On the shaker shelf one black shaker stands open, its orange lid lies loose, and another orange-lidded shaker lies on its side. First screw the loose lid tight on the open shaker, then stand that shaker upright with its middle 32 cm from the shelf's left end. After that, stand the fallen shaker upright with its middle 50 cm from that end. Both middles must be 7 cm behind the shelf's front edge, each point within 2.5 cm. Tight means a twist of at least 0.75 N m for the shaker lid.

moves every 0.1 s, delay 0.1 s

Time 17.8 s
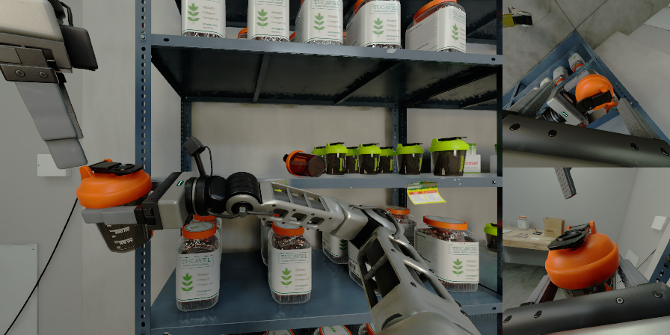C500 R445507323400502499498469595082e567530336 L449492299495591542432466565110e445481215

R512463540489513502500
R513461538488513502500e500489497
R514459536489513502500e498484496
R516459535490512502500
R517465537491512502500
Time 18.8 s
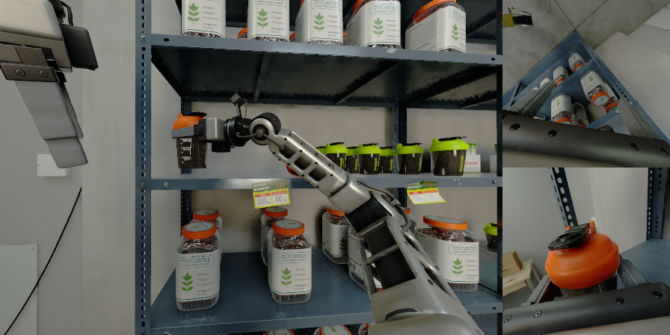C500 R461477364409501541541499591082e566523334 L449492299495591542432466565110e445481216

R519507545500510500500e505504499
R516509536500509500500
R511510522500506500500
R504511510500503500500
R501508503
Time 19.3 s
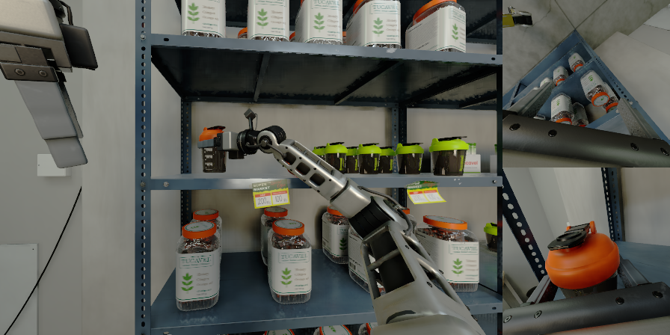C500 R470482385418501557557500582082e568527334 L449492299495591542432466565110e445481216

R500505500500500500528
hold
hold
R500500500
R500501500
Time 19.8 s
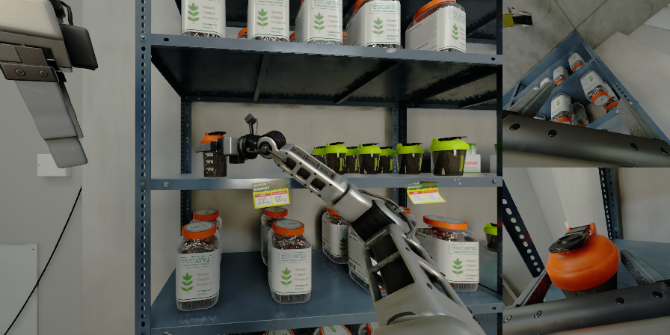C500 R470483386418501557557500582110e569527334 L449492299495591542432466565110e445481216

R500506500
R500511500500500499500
R500514501
R500513501499500499500
R500509500
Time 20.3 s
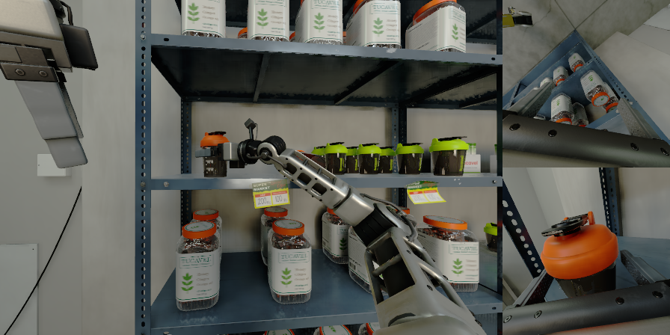C500 R470488386418502557557500582110e570529334 L449492299495591542432466565110e445481216

hold
hold
R500499500500500500460
R500499500500500500460
R500499500500500500460
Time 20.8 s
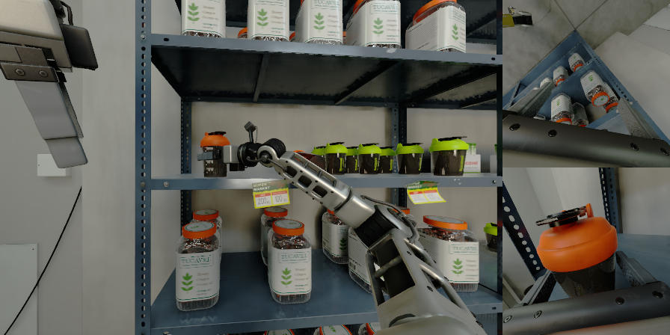C500 R470489386418503557557500582081e570530334 L449492299495591542432466565110e445481216

R500500500500500500490
R500500500500500500490
R500500500500500500490
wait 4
R500496500
R499492499
R496488492500498500500
R493486483500496500500
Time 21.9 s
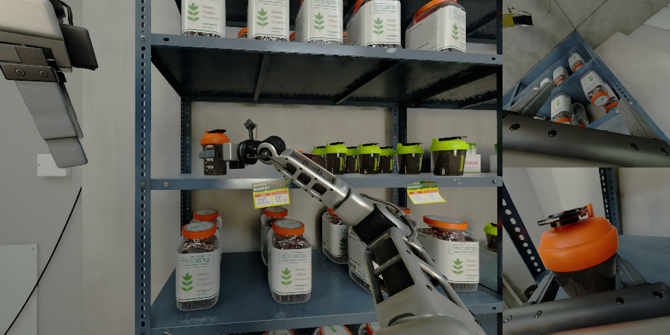C500 R470487385418503557557500582079e570529334 L449492299495591542432466565110e445481216

R487489470500493500500
R480494457500490500500
R476497450500488500500e497492499
R476499448501487500500
R478505449503487500500
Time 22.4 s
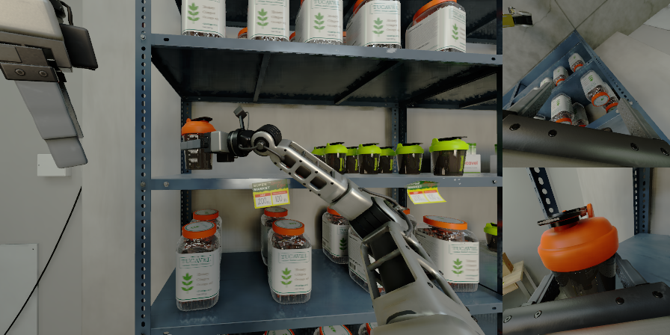C500 R461483366410503543543500590079e568526334 L449492299495591542432467565110e445481216

R479514451504487499500
R483526456508486498500
R486535459511486498500
R488540462512486499500
R489540461512485499500
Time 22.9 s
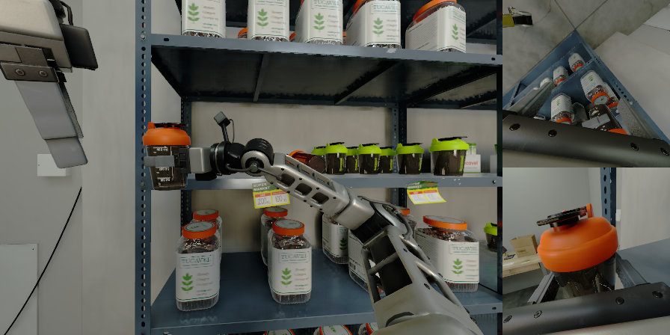C500 R451497339402501517517484597079e569530335 L449492299495591542432467565110e445481216

R488537459512485498500e503507500
R487533456512486498500e498500501
R487527453512487498500
R488522453511487498500
R490515463509490499500
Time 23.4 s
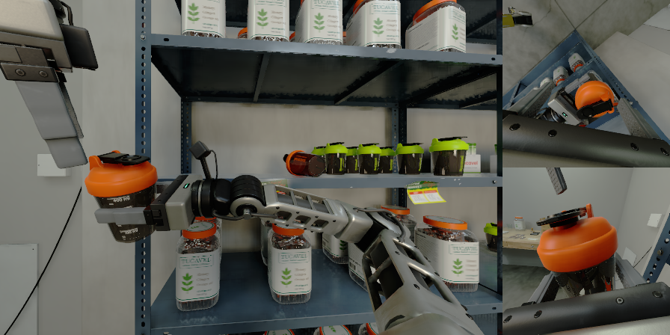C500 R445513319400503495494465593079e568532335 L449492299495591542432467565110e445481216

R493509476506494499500
R497505488503497499500
hold
hold
hold
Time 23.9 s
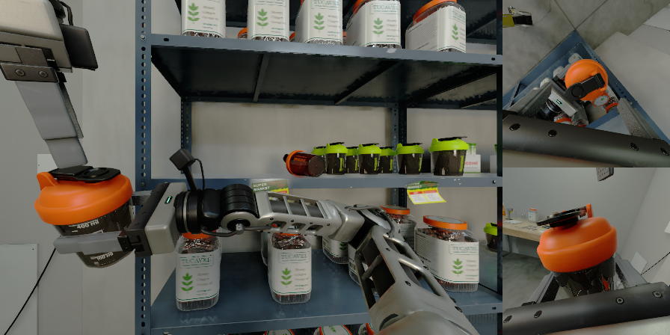C500 R442516310401505487486458590079e564530337 L449492299495591542432466565110e445481216

hold
L500504501
L499509503
L498516506
L498521509e496500497
L498524510e496501498
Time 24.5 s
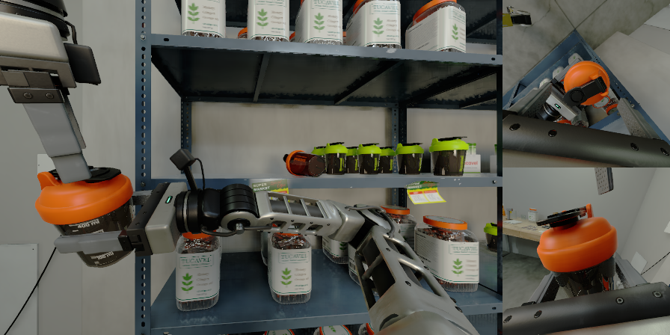C500 R442516310401505487486458590079e564530337 L448498302495591542432467565110e444481215

L499523510
L498519508
L499514507
L500509504
L500506502
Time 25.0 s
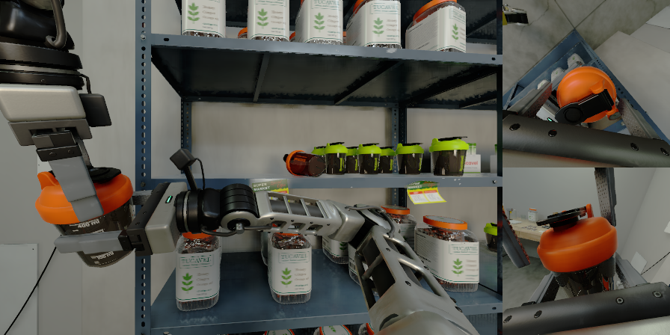C500 R442516310401505487486458590079e564530337 L448507306495591542432467565110e442482215

L499503501
hold
hold
L500499500500500500460
L500499500500500500460
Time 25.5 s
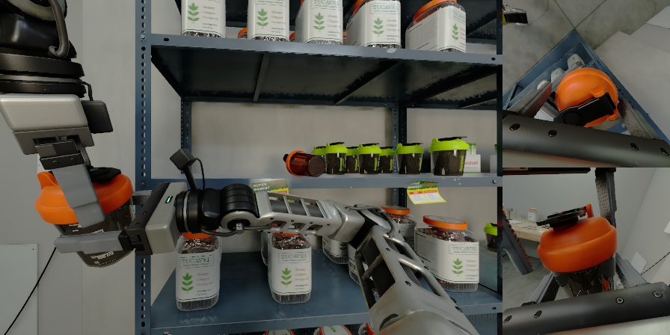C500 R442516310401505487486458590079e564530337 L447508306495591542432466565093e441482216

L501500500500500500460
L501501500500500500490
L501500500500500500490
L500500500500500500490
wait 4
L501501500500507503500
L500502501499516507500
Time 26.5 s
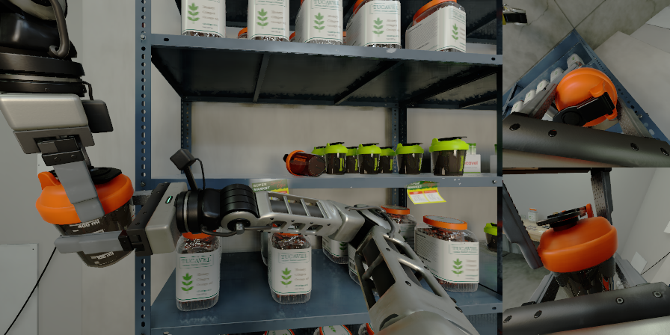C500 R442516310401505487486458590079e564530337 L447508306495591542432466565093e441482215

L500503501499528512500
L500502501498537517500
L501502500498544521500
L501502500497549523500
L501502500497551523500
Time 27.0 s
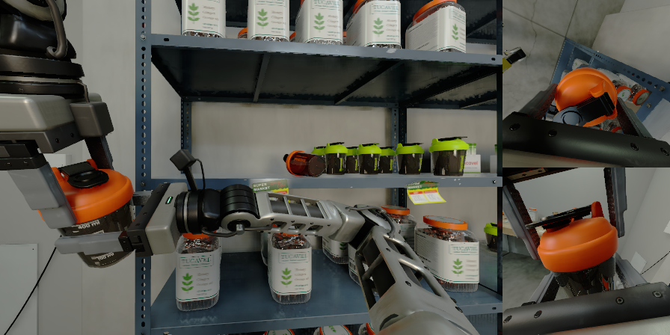C500 R443517310401505487486457589079e564530337 L447508307495590543484457589093e438484217

L501502500497552523500
L501502499497552524500
L501502499497552524500
L501502499496551524500e495505504
L500502499496551524500
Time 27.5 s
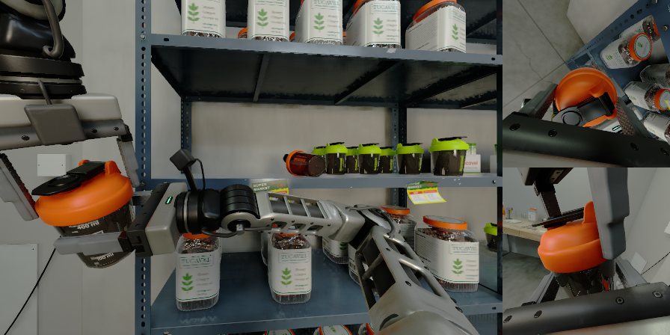C500 R443517309401505487486457589079e564530337 L447508307495590543582479553093e433488219

L500502499496552524500
R500499501499500500500 L500502499496552524500
L500502499497551524500
L500502499497551524500
L499502499497551524500
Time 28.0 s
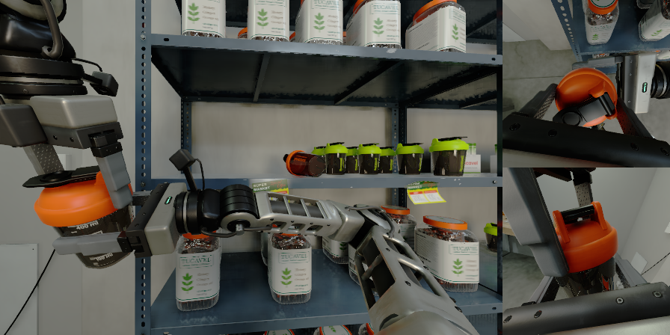C500 R442517309401505487486457589079e564530337 L448508307496590543595517474093e430490221

L499502499497551524500
L499501499497551525500e498504503
L499501499497551525500
L499501500497551524500
L498501500497551524500
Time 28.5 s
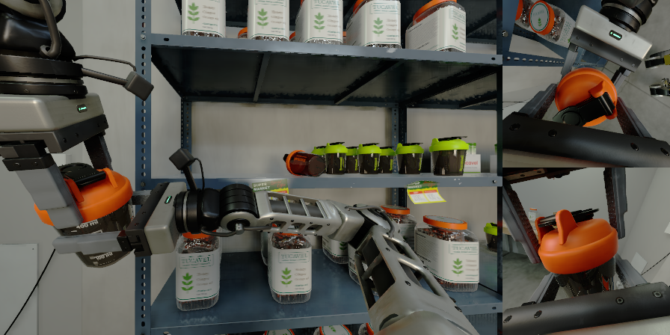C500 R442516309401505487486457589079e564530337 L448508307496590543513543411093e428494224

R500499501 L498501500497551525500
L499501500497551525500
L499501500497551524500
L499501500498548522500
L499501499498532515500
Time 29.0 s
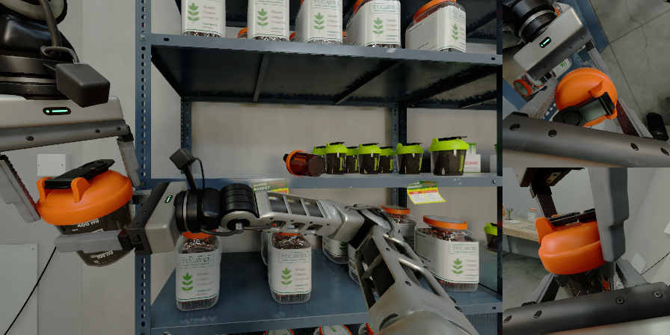C500 R442516310401504488487457589079e564530337 L448508307496590542423524441093e427496226

hold
hold
hold
L499502498499504503517
hold
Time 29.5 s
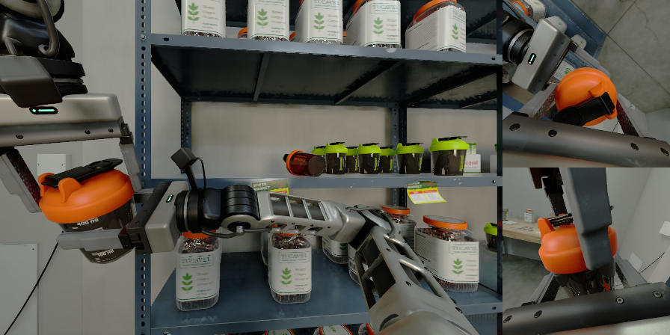C500 R443515310401503490489457590079e565530337 L448508307497590543413518455095e426497227

L499501499
hold
L500499499499501501500
L501494497
L501487494
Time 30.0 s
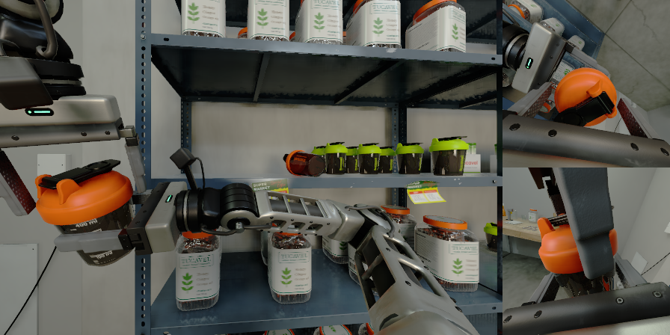C500 R442516310401505487486458590079e564530337 L447508306496591542411515457110e427496226

L501476488
R501499501 L500468482
R504496506498502500500 L497469474
R508490513496504501500 L491476467e494488476
R514482523494507501500 L485485460e482492468
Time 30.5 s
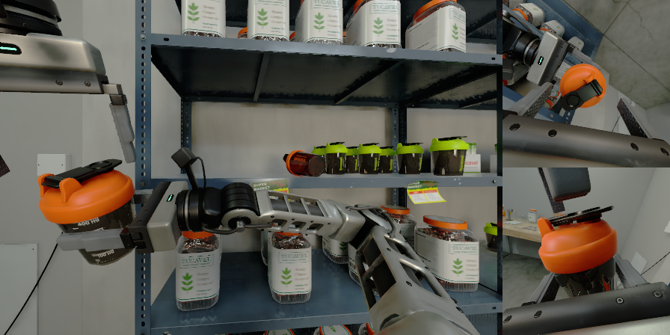C500 R443515311401504488488460591079e566531336 L446495297496591542411515458110e429490220

R521475533491510501500 L481493456e477495460
R525471538490512502500 L480498456e476499459
R526470540489513502500 L481498460e481500461
R526469541489513501500 L485499470e489499469
R526469541489513501500 L490499480e494499479
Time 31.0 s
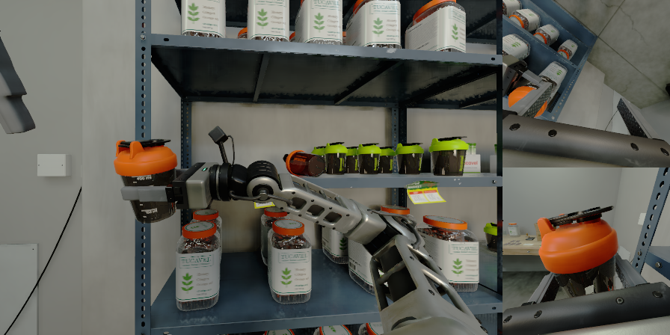C500 R454503327400501505505474596079e573534333 L438492277496590543411516458110e419489203

R526470541489513502500 L496500491
R526471541489513502500 L499500497
R527473541489514502500
R529476542491514502500
R530485543494514501500
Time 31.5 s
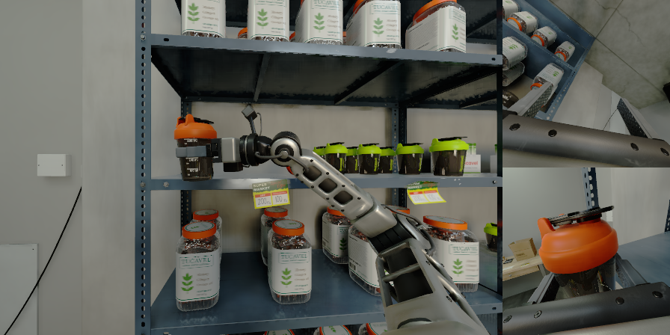C500 R468487349404502528528494596079e575534332 L435492272496591542411515458110e417489198

R532494545497515501500
R534499546499516500500
R535502546500516500500
R535503546500516500500
R534504545500516500500
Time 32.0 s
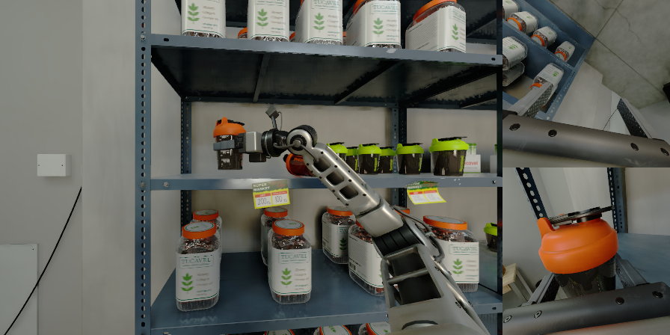C500 R487484375417503555555500583079e579537330 L435492272496591542411515457110e417489198

R529505537500513500500
R522508528500510500500
R513511516500506500500
R505511506500503500500
R501508501
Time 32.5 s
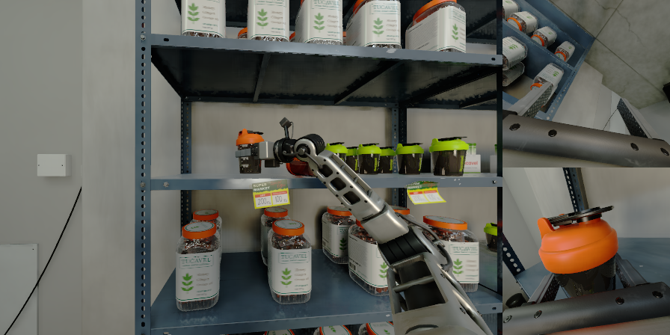C500 R499487390428503569569501572079e581540329 L435492272496591542411515457110e417489198

R499505500
hold
hold
R499502500500500499531
hold
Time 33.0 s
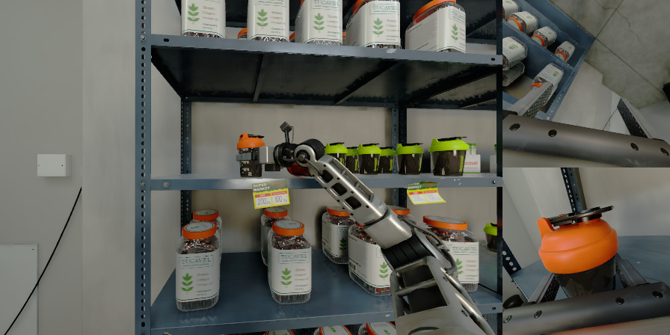C500 R499490390429502570570500571079e582541329 L435492272496591542411515457110e417489198

hold
hold
R502497498499500500500
R505493496498500498500
R509487492496500496500
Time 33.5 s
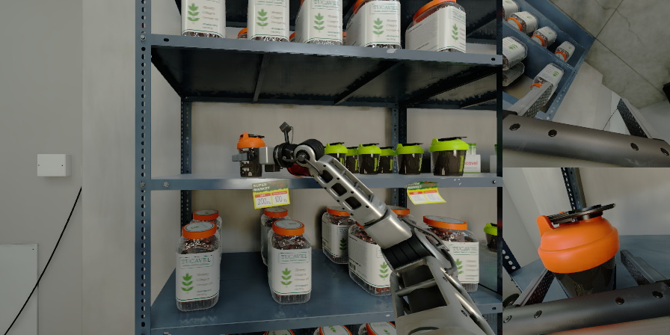C500 R500489390429504570570500571110e581541329 L435492272496591542411515457110e417489198

R514480486493500494500
R518475482492500492500
R520473480491500491500
R521473484491501491500
R523473489491503491500
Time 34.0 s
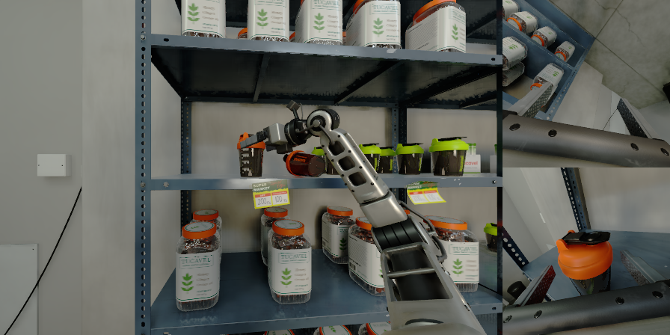C500 R508478382431522568570501571110e575529331 L435492272496591542411515457110e417489198

R526474498490506492500
R530474508489509493500
R533480516489512493500
R535489521489514493500e485463486
R536502524489515493500e490473488
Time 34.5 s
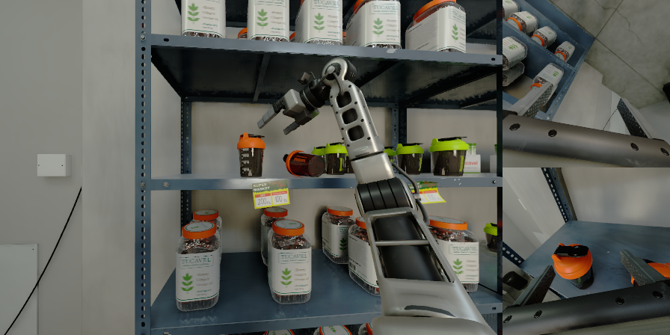C500 R524465384445544571580503560110e565508327 L435492272496591542411515457110e417489198

R537514526489516493500
R536524527489515493500
R536527526489514493500
R531523522491512494500
R521516515494509496500
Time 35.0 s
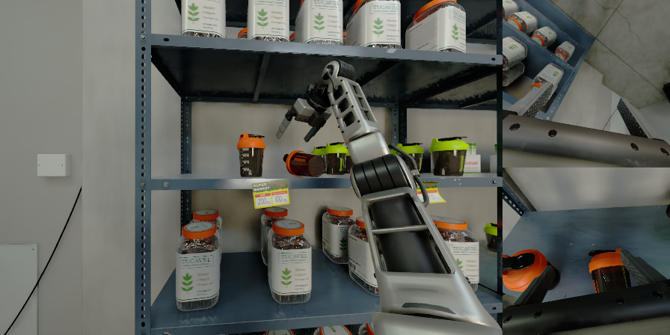C500 R541473396467563571592503540110e562503325 L435492272496591542411515457110e417489198

R512509509497505498500
R505504504499503499500
hold
hold
hold
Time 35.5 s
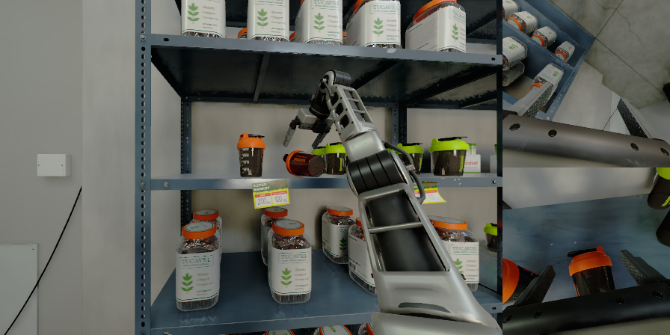C500 R547478400476568569595502531110e560502325 L435492272496591542411515457110e417489198

R500504500498499498500
R501508499495499496500
R501514497491500494500
R501520495488500491500
R502525494487500489500
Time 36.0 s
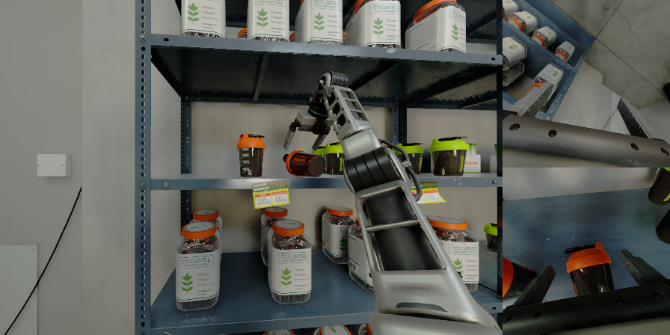C500 R547482400481576562595498531110e557500325 L435492272496591542411515457110e417489198

R503525494486499489500
R503525496487499490500
R502522497489500492500
R502521500491500494500
R501518503494500496500
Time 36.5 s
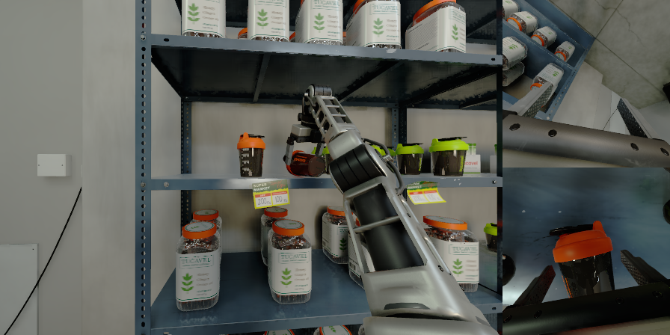C500 R549495397495590543594489534110e552500326 L435492272496591542411515457110e417489198

R500513504497500497500
R500508503
R500504501499500500500
hold
hold
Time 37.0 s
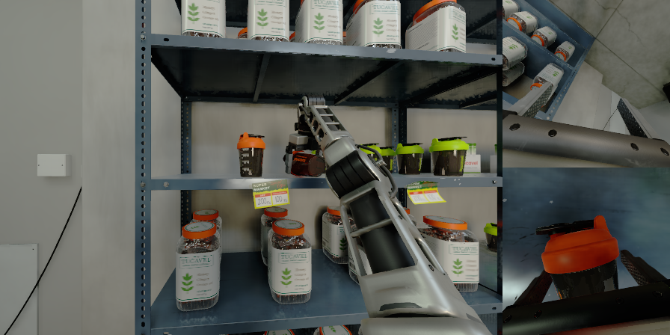C500 R549500399498592539593488534110e552502328 L435492272496591542411515457110e417489198

R500499500500500500460
R500499500500500500460
R500500500500500500460
R500500500500500500460
R500500500500500500490
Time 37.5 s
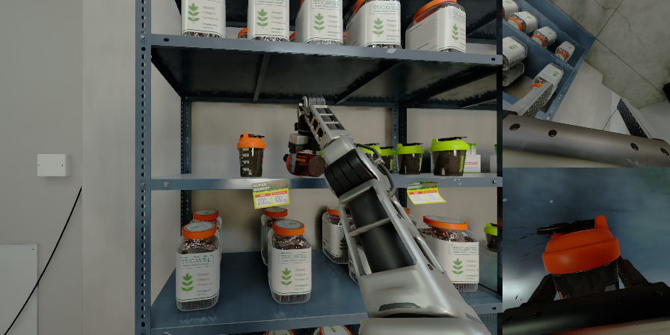C500 R549500399498592539593488534081e551502328 L435492272496591542411515457110e417489198

R500500500500500499490
R500500500500500500490
hold
hold
hold
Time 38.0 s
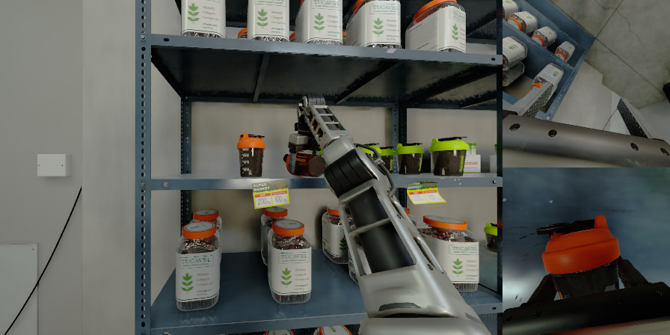C500 R549500399498592539593488534081e551502328 L435492272496591542411515457110e417489198

hold
R500496501503500501500
R499490502506500502500
R499483502510500504500
R498478502513499505500e519503496
R499478502516499507500
R499483502517499507500
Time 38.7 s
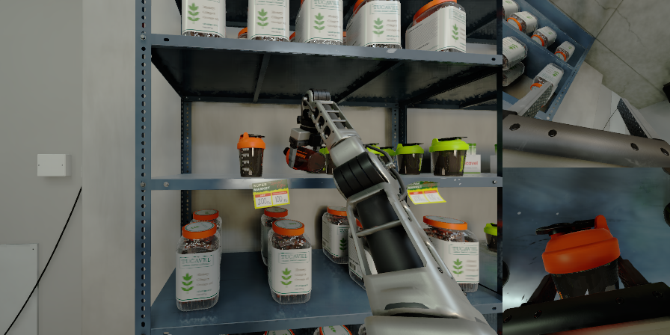C500 R548494400493586551594488533081e557503327 L435492272496591542411515457110e417489198

R499489501517499508500
R498493501517500508500
R498494500517500507500
R498495499517499507500
R498495498517498507500e515532505
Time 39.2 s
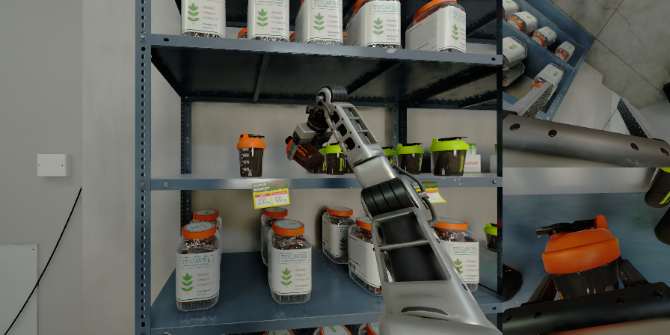C500 R547488400483564575595490530081e571516329 L435492272496591542411515458110e417489198

R499494499517499507500e512531504
R499494499517500507500
R499493498517499508500
R499493498517499508500
R499494498517499507500
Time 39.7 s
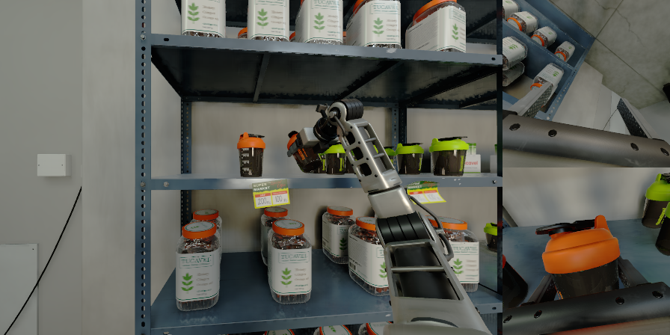C500 R547484399475532591596494529081e580535329 L435492272496591542411515457110e417489198

R499494498517499507500
R500494497517499507500
R500494497517499507500
R500496498516500507500
R499498499516500507500
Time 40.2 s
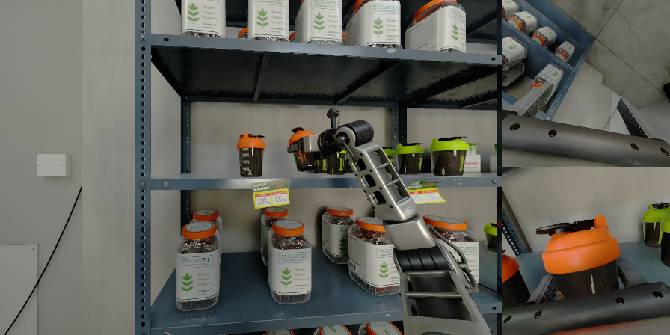C500 R547481398472502596596497528081e585546326 L435492272496591542411515457110e417489198

R500499499515499506500
R500500499512499505500
R500499499508499503500
hold
hold
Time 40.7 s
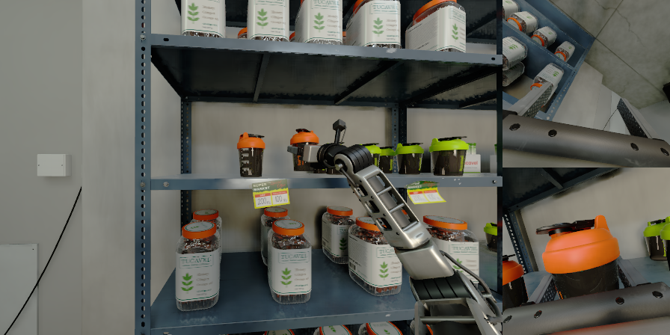C500 R546481397472476593596500529081e589556321 L435492272496591542411515457110e417489198

hold
R500503500500501501500
R500506499
R500509499
R500510499
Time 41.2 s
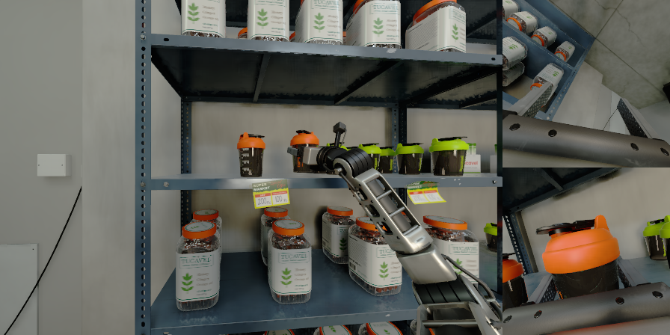C500 R546483397473475593596501528081e590557320 L435492272496591542411515457110e417489198

R499508499
R499505500
R500502500
hold
hold
R501501500500500500529
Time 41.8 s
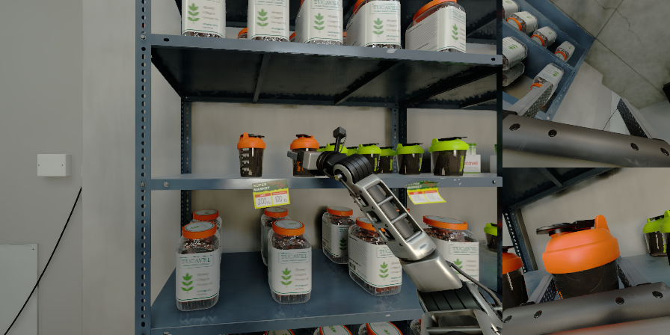C500 R546485397473475593596500528081e591559319 L435492272496591542411515457110e417489198

hold
hold
hold
R500499498499500500500
R502500494498501500500
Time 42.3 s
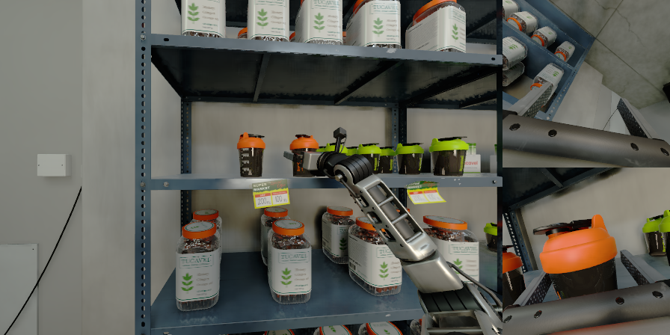C500 R546485397473475593596500528110e591559319 L435492272496591542411515457110e417489198

R504501486496501499500
R507502477494501498500
R509502471492502498500e498501502
R511502467491503498500
R510502467491502498500
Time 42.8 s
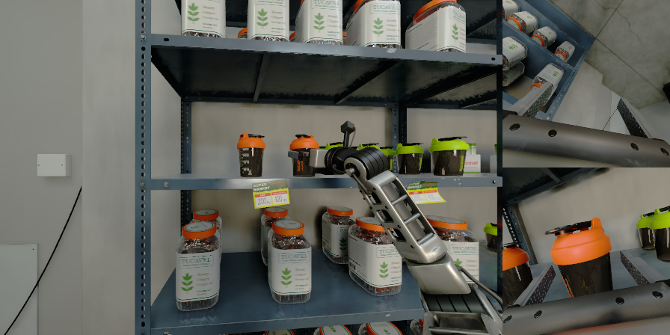C500 R549486388474484595597501526110e591560319 L435492272496591542411515457110e417489198

R510502469491502497500
R508502475492502498500
R505501482494501499500
R503501490497501499500
hold
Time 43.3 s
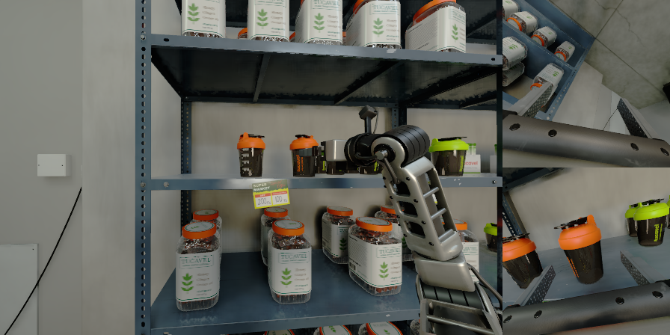C500 R554487372477499597597501523110e590556321 L435492272496591542411515457110e417489198

hold
hold
hold
hold
hold
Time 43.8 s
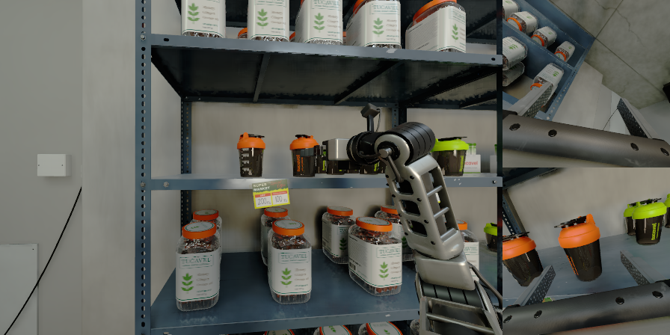C500 R554487372478499598598500522110e590556321 L435492272496591542411515457110e417489198

hold
hold
hold
hold
hold
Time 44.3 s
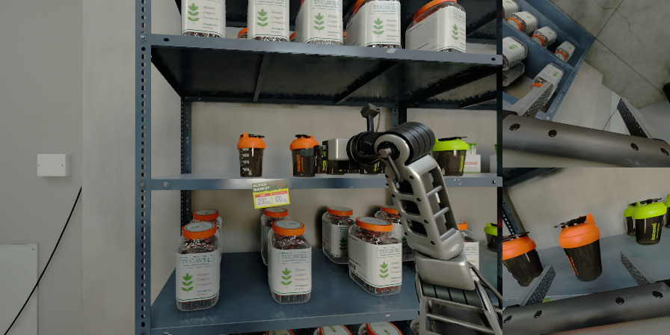C500 R554487372478499598598500522110e590556321 L435492272496591542411515457110e417489198

done
